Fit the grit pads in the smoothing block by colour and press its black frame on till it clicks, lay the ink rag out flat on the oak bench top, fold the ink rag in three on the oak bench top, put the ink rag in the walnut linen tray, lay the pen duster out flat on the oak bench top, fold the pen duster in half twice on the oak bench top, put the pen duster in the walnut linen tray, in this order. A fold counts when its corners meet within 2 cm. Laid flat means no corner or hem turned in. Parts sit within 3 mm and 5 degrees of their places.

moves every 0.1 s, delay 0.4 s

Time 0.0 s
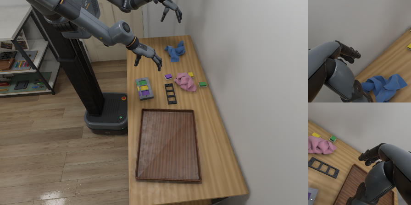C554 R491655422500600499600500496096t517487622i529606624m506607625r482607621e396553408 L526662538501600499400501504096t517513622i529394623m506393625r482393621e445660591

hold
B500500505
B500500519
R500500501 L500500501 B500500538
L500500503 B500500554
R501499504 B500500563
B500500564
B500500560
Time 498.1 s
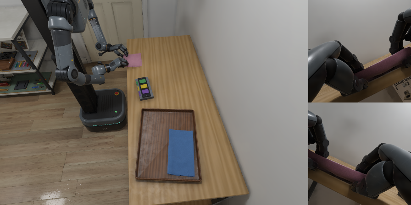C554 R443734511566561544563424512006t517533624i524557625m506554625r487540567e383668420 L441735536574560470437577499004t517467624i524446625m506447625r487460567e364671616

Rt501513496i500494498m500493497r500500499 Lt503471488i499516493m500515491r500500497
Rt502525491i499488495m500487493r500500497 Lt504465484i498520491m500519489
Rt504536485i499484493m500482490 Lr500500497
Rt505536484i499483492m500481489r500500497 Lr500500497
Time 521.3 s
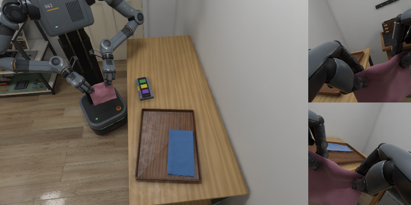C554 R409694412550586489553460425000t517536624i524552625m506549625r486543556e282657435 L429694425487585449456541580000t517465624i524448625m506451626r486458556e467663548

hold
R501500500
hold
hold
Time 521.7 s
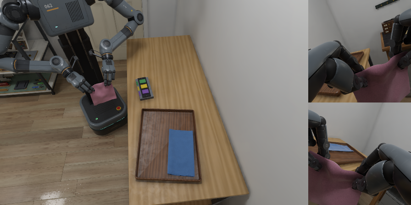C554 R409694412550586489553460425000t517536624i524552625m506549625r486543556e282657435 L429694424487585449456541580000t517465624i524448625m506451626r486458556e467663548

hold
hold
hold
B500500493
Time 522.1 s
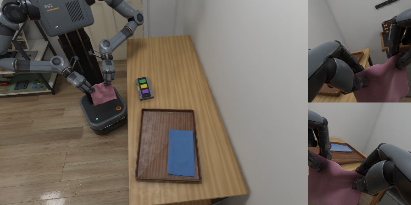C554 R410694412550586489553460425000t517536624i524552625m506549625r486543556e283658435 L428694424487585449456541580000t517465624i524448625m506451626r486458556e467663547

B500500479
R499499500 B500500462
L498499499 B500500447
R497500499 B500500438
B500500430
L499500500 B500500428
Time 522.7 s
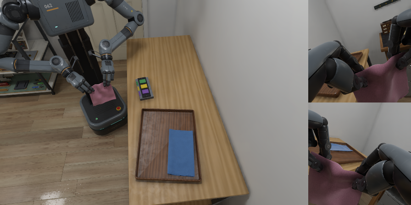C554 R408694411550586488551460424000t517536624i524552625m506549625r486543556e281658437 L427694423486585449458541581000t517465624i524448625m506451626r486458556e467663545

B500500430
B500500434
B500500442
B500500505
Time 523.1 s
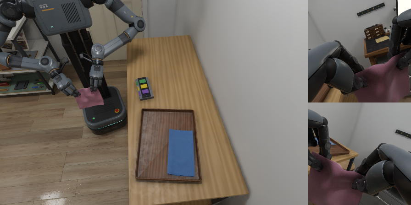C554 R387694405547586479537460416000t517536624i524552625m506549625r486543556e268657453 L408694413477585453473541587000t517465624i524448625m506451626r486458556e470663526

hold
hold
hold
hold
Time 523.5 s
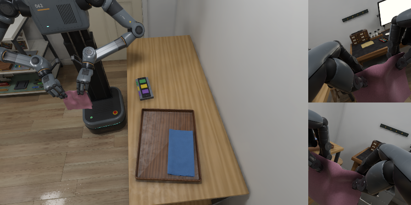C554 R374694402545586474527460413000t517536624i524552625m506549625r486543556e261657464 L395694408473585456483541590000t517465624i524448625m506451626r486458556e470664513

hold
hold
hold
hold
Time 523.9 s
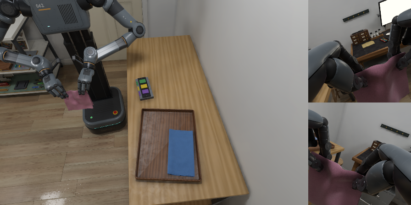C554 R374694402544586474527460413000t517536624i524552625m506549625r486543556e261657464 L396694408472585455483541589000t517465624i524448625m506451626r486458556e470664513

hold
hold
hold
hold
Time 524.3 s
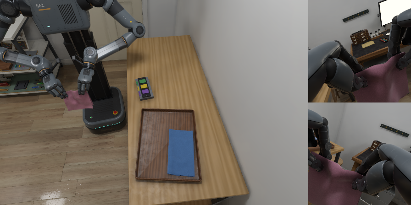C554 R374694402544586474527460413000t517536624i524552625m506549625r486543556e261657464 L396694408472585455483541589000t517465624i524448625m506451626r486458556e470664513

hold
hold
hold
hold
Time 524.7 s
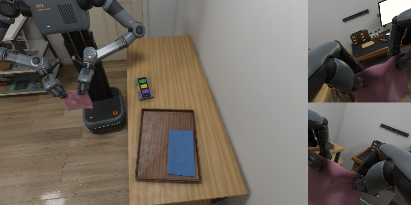C554 R374694402544586474527460413000t517536624i524552625m506549625r486543556e261657464 L396694408472585456483541590000t517465624i524448625m506451626r486458556e470664513

hold
B503500497
B514500485
B529499467
L500502495 B539498454
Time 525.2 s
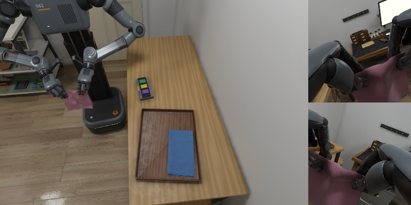C554 R374694402544586474527460413000t517536624i524552625m506549625r486543556e261657464 L396694408472585456483541590000t517465624i524448625m506451626r486458556e470664513

R499503494 L499503494 B543498451
B535499463
B519500481
B508500495
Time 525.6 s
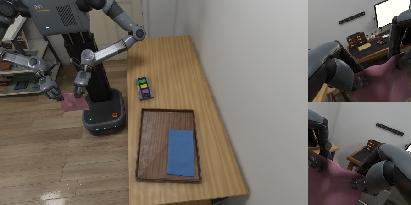C554 R369693395542586471521459411000t517536624i524552625m506549625r486543556e260657463 L391693399469585457489542590000t517465624i524448625m506451626r486458556e471664502

R502495509 B511500502
R502497505 L502497505 B521500502
B532500501
B541500500
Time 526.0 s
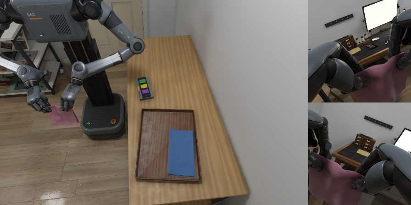C554 R359695379540586468513461409000t517536624i524552625m506549625r486543556e257657461 L381695381466586461497540591000t517465624i524448625m506451626r486458556e471664475

B550500500
B557500500
L500499503 B562500500
B566500500
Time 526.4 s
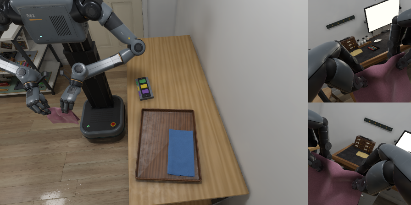C554 R361693372539586467513459410000t517536624i524552625m506549625r486543556e258657452 L383694374466585460497542591000t517465624i524448625m506451626r486458556e472664468

B568500500
B568500500
B567500500
B564500500
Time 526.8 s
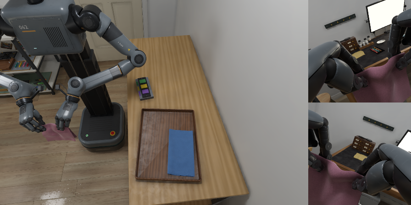C554 R363693347540586467513459410000t517536624i524552625m506549625r486543556e260657428 L385694349466585460497542591000t517465624i524448625m506451626r486458556e475664444

B559500500
B553500500
B546500500
B537500500
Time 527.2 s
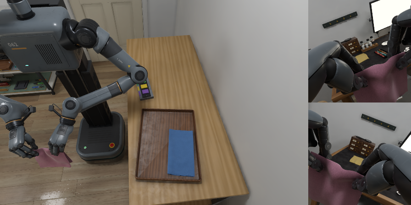C554 R365694317540586468513460409000t517536624i524552625m506549625r486543556e263657399 L388694319466585461497541591000t517465624i524448625m506451626r486458556e477664415

B527500500
B517500500
B507500501
B501500504
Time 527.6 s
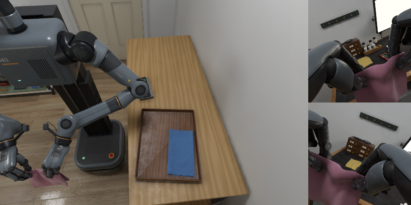C554 R368694294540586468513460409000t517536624i524552625m506549625r486543556e265657375 L390695297466585461497541591000t517465624i524448625m506451626r486458556e479664392

B500500511
B500500520
B500500529
B500500536
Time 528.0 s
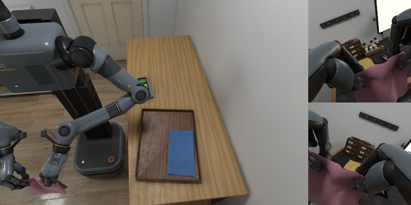C554 R368694289540586468513460409000t517536624i524552625m506549625r486543556e265657367 L390694291466585461497541591000t517465624i524448625m506451626r486458556e480664383

L501500500 B500500542
R501499501 B500500548
L501499501 B500500555
R501500500 B500500562
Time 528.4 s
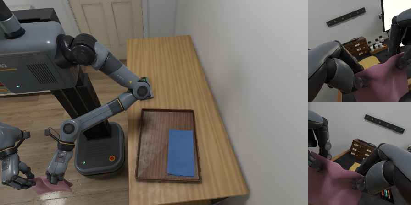C554 R376694289542586470519460410000t517536624i524552625m506549625r486543556e268657362 L398694292468585458491541591000t517465624i524448625m506451626r486458556e481664389

B500500567
B500500572
L500500501 B500500576
B500500578
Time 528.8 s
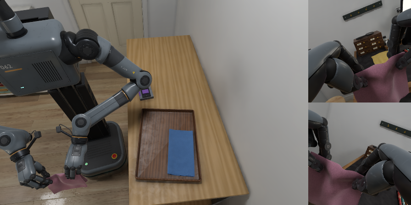C554 R393693291546586477533460414000t517536624i524552625m506549625r486543556e275658347 L415694298475585454477541588000t517465624i524448625m506451626r486458556e483663405

R500500501 B500500581
B500500584
B500500584
B500500585
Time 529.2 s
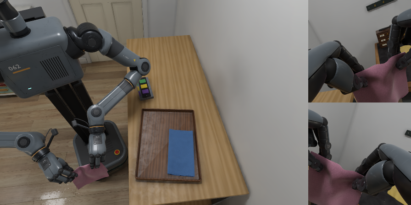C554 R418694297549586487550460423000t517536624i524552625m506549625r486543556e290658328 L437694309486585450459541581000t517465624i524448625m506451626r486458556e480663428

R500499501 B500500585
B500500584
B500500580
R500500500 B500500578
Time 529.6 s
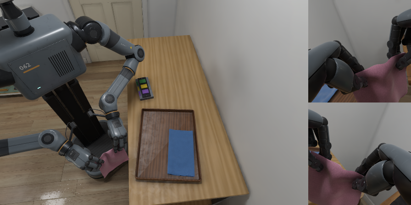C554 R443694312551586500567460438000t517536624i524552625m506549625r486543556e311658310 L459694328498585448440541569000t517465624i524448625m506451626r486458556e472663453

B500500574
B500500571
B500500565
B500500560
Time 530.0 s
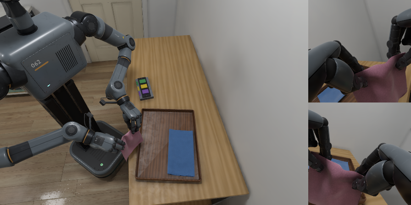C554 R464694332550586512581460456000t517536624i524552625m506549625r486543556e337658297 L475694351511585449425541552000t517465624i524448625m506451626r486458556e457663476

R499500499 B500500554
B500500546
B500500539
L500500499 B500500532
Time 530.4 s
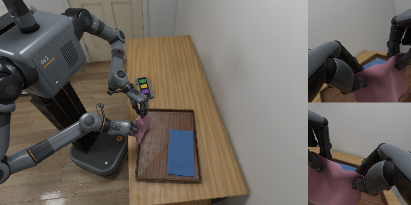C554 R477694352546586522588460474000t517536624i524552625m506549625r486543556e360658292 L484694373522585452416541536000t517465624i524448625m506451626r486458556e440663492

B500500525
R500500499 B500500517
L500500499 B500500509
hold
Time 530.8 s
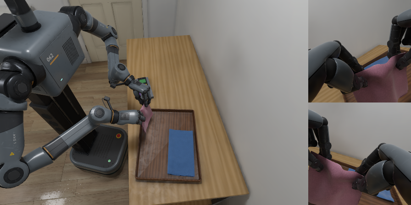C554 R483694366543586528590460486000t517536624i524551625m506549625r486543556e377658291 L487694388528585455412541524000t517465624i524448625m506451626r486458556e427663501

R499500499
hold
hold
hold
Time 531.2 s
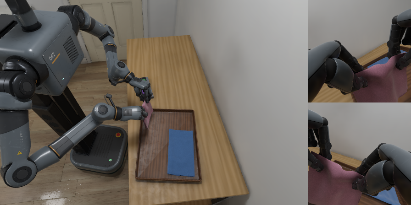C554 R485694371541586530591460490000t517536624i524551625m506549625r486543556e383658291 L488694393530585457411541520000t517465624i524448625m506451626r486458556e421664503

hold
hold
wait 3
R501500500 L501500500
R502500500 L502500500
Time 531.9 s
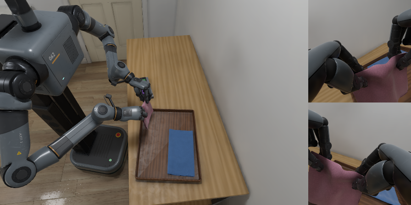C554 R484694371541586530591460490000t517536624i524551625m506549625r486543556e383658291 L488694393530585457411541520000t517465624i524448625m506451626r486458556e422664503

R504500500 L503500500
R506500499500499500500 L505500500500499500500
R509500498 L508500499
R511499497500499500500 L510500498500499500500
R514499497500498500500 L512501498500498500500
R516501496500498500500 L515501498
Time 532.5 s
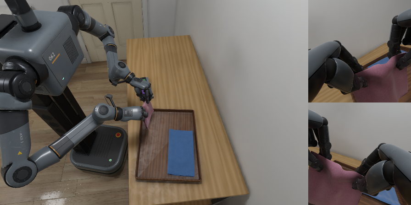C554 R486694371541586530591460490000t517536624i524551625m506549625r486543556e383658291 L489694393530585457411541520000t517465624i524448625m506451626r486458556e422664503

R518501496500498500500 L517501498500498500500
R520502496500498500500 L518502499500498500500
R521502496500498500500e516497500 L519502499500498500500e510500494
R521502496500498500500 L519503499500498500500
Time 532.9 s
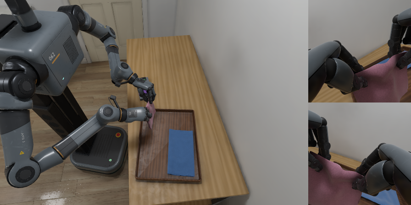C554 R491694369541586531591460492000t517536624i524551625m506549625r486543556e387657291 L494695392531585457411541518000t517465624i524448625m506451626r486458556e424664501

R521503497500497500500 L519504499500497500500
R501500499500500500500 L494498500500501500500
hold
L492498502
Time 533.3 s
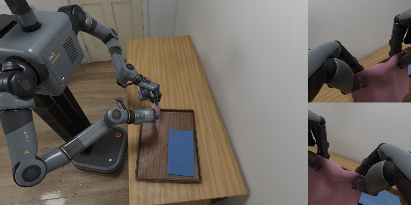C554 R499694368540586532591460495000t517536624i524552625m506549625r486543556e393657291 L502695392532585458410541515000t517465624i524448625m506451626r486458556e428665498

hold
hold
hold
hold
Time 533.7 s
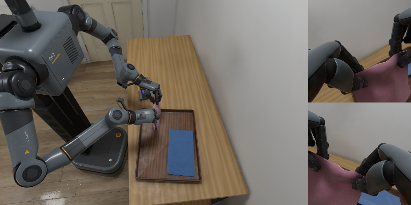C554 R499695368539586532592460495000t517536624i524552625m506549625r486543556e394656291 L502695392532585458410541516000t517465624i524448625m506451626r486458556e428665498

hold
hold
hold
R500500500
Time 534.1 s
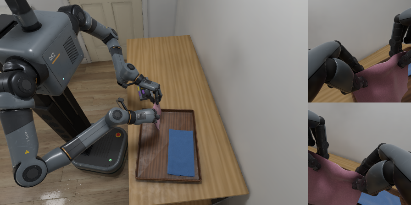C554 R500695368539586532592460495000t517536624i524552625m506549625r486543556e394656291 L502695392531585458410541516000t517465624i524448625m506451626r486458556e428665498

hold
hold
hold
L500500500
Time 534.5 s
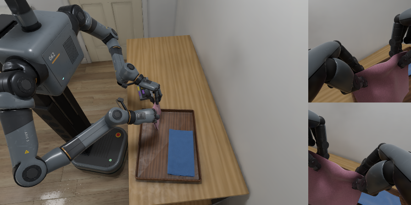C554 R499695368539586532592460495000t517536624i524552625m506549625r486543556e393656291 L502695392531585458410541516000t517465624i524448625m506451626r486458556e428665498

hold
hold
hold
hold
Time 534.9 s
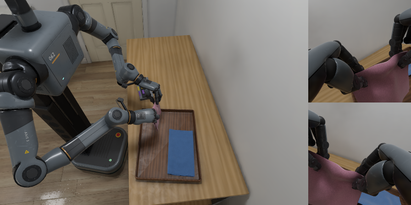C554 R499695368539586532592460495000t517536624i524552625m506549625r486543556e393656291 L502695392531585458410541516000t517465624i524448625m506451626r486458556e428665498

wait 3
L501500500
R502500500 L502500500500499500500
R504500500 L503501500
R506500499 L505501500
R508501498500499500500 L507501499500499500500
R510501498 L509502499
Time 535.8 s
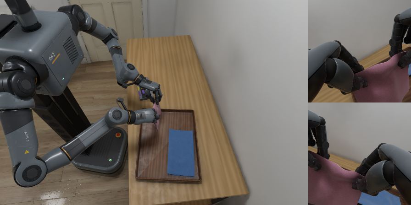C554 R499695368539586532592460495000t517536624i524552625m506549625r486543556e393656291 L502695392532585458410541516000t517465624i524448625m506451626r486458556e428665498

R512502498500498499500 L511503500500499500500
R512503498 L512504500500498500500e506499497
R513503498500499500500 L512504500
R513503498500499500500 L512504500500499499500
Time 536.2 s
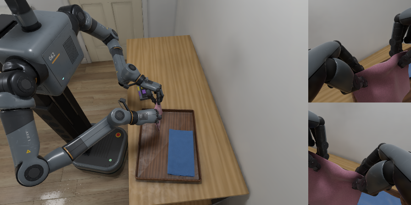C554 R502695368539586533592460496000t517536624i524552625m506549625r486543556e395656292 L504696391532585459410541515000t517465624i524448625m506451626r486458556e429666497

R513504498500498500500 L511504500500498499500
R513504498 L511504500
R513505498500499500500 L511505500500498500500
R512505499500499500500 L511506500
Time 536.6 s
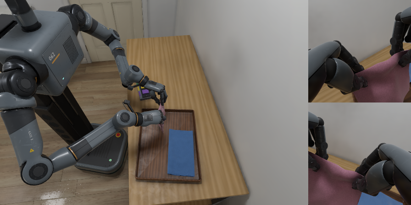C554 R508696367539586533591460497000t517536624i524552625m506549625r486543556e399656293 L510698391533585459410541513000t517465624i524448625m506451626r486458556e431665495

R511505499500499500500 L510505500499499500500
R510505499500499499500 L508504500500499500500
R508504499500499499500 L507504501500499500500
R505503499500499500500 L505503500
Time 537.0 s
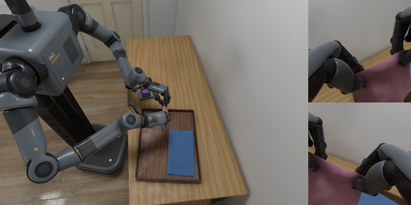C554 R514698366538586534592460499000t517536624i524552625m506549625r486543556e403657294 L514700391534585460410542510000t517465624i524448625m506451626r486458556e432667492

R503502499 L503503500
R502501499 L502501501500499499500
L501500501
hold
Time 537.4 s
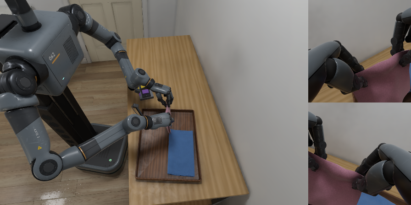C554 R518700366538586535591459501000t517536624i524552625m506549625r486543556e405658296 L518702391535585460409541509000t517465624i524448625m506451626r486458556e433667490

hold
hold
hold
hold
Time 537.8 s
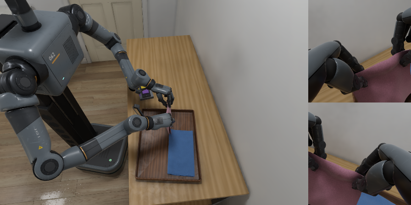C554 R518701366538586535591459501000t517536624i524552625m506549625r486543556e406658297 L519702391536585460410542508000t517465624i524448625m506451626r486458556e433668489

hold
hold
R500500500
hold
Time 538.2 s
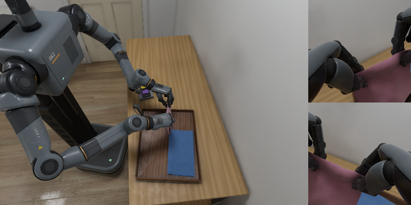C554 R518701366538586535591459501000t517536624i524552625m506549625r486543556e406658297 L519702391536585460410542508000t517465624i524448625m506451626r486458556e433668489

hold
R499500500
R499501500 L499501501
R498502499 L498502501
R497502499 L497503500
R496503500e498500499 L497504500
R496504500 L496504500
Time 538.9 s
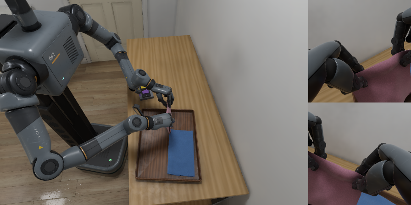C554 R518701366538586535591459501000t517536624i524552625m506549625r486543556e406658297 L519702391536585460410542508000t517465624i524448625m506451626r486458556e433668489

R495506500 L494505501
R493506500 L493505501e498500503
R492505500 L492505501
R491505500500500499500 L491505501500500499500
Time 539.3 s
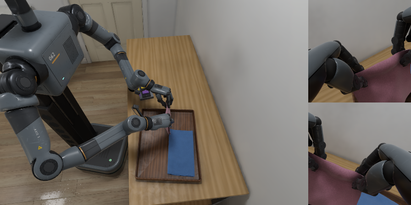C554 R517702366538586535591459501000t517536624i524552625m506549625r486543556e405658297 L518704392536585460410542508000t517465624i524448625m506451626r486458556e432668489

R490505500500500498500 L490505501
R489505500500500497500 L490504501500500498500
R489504500500500497500 L490504500500500497500
R489504501500499498500 L490504501500500497500
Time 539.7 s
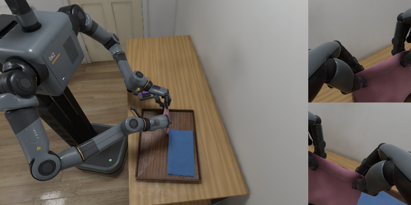C554 R514705366538586535591459501000t517536624i524552625m506549625r486543556e403660297 L515706392536584460410542508000t517465624i524448625m506451626r486458556e431669490

R490504501500499498500 L490505501500500498500
R491505501500500497500 L490505501500500498500
R491505500500500497500 L490506501500500498500
R490506500500500498500 L491506501500500497500
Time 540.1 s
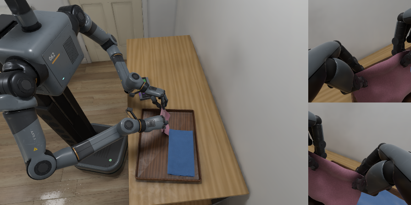C554 R510707366541584535590456501000t517536624i524552625m506549625r486543556e396664299 L510708392539583461411546508000t517465624i524448625m506451626r486458556e427671490

R491506500500500498500 L491506501499500497500
R491506500500500497500 L491506500499501498500
R491506501500500497500 L491507500500501498500
R492507501500500497500 L491507501500500497500
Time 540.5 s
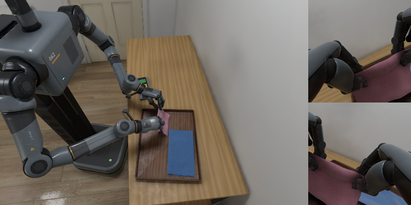C554 R506709367544583535588452502000t517536624i524552625m506549625r486543556e390668302 L506710392542582461413548508000t517465624i524448625m506451626r486458556e422672491

R492507500 L492507501
R492507500500500498500 L493507501500500498500
R492507500500500497500 L493507500500500497500
R493508500500500497500 L493508501500500497500
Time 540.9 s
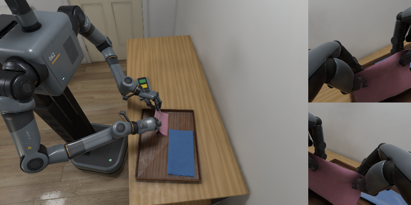C554 R502712367547581535586449501000t517536624i524552625m506549625r486543556e382672307 L503713392545580460415552509000t517465624i524448625m506451626r486458556e418674491

R493508500500500497500 L492509501500500498500
R493508501 L492508501499500498500
R492508500500500498500 L493508501499500497500
R493508500500500497500 L493509501
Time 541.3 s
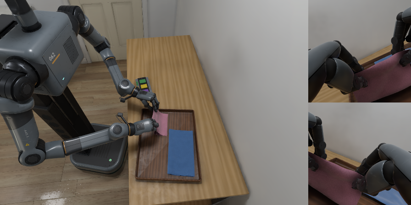C554 R499715367550579535584446501000t517536624i524552625m506549625r486543556e375676315 L500716392548578460417555508000t517465624i524448625m506451626r486458556e415675490

R493508500500500497500 L493508500500500498500
R493508500500500498500e490503531 L493508501500500497500
R493508500500500498500 L494508501
R494510500500500498500 L494509500500500498500
